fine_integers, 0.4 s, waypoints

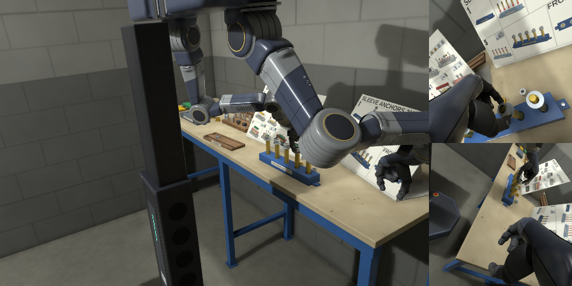R 376 -406 143, 0 0 -100, 14 99 0, 23, tips 16 20 124, 15 73 125, 7 43 74, -10 41 66, -21 39 60. L 434 16 123, 0 0 -100, -99 -17 0, 12, tips 15 -27 124, 15 -66 125, 7 -43 74, -10 -40 66, -21 -39 60. Base. Camera -358 -833 595, 42 83 -35, 87 -48 -8
37622,-40581,14309,2178,31333,-69,2329,1551,1993,12407,1513,7298,12530,658,4346,7381,-1005,4061,6595,-2143,3892,5965,43439,1625,12281,-23969,20276,22,1214,1509,-2744,12417,1547,-6590,12549,651,-4328,7427,-980,-4010,6618,-2149,-3935,5962,0,0,0

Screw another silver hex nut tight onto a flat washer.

37602,-40561,14323,2179,31329,-91,2249,1561,1992,12408,1630,7245,12531,656,4347,7392,-1014,3973,6539,-2134,3890,5968,43403,1589,12292,-23198,21149,40,0,1558,-3322,12293,1582,-5856,12388,649,-4331,7335,-984,-4022,6587,-2137,-3927,5884,10,27,1
